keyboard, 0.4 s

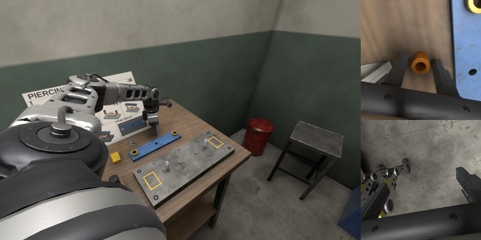R 493 151 -286, 0 100 0, 62 0 -79, 110. L -130 500 607, 0 100 0, 21 0 -98, 41. Base. Head 52 36. Camera 520, 0 58 81, 100 0 0

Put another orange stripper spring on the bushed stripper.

L> x40
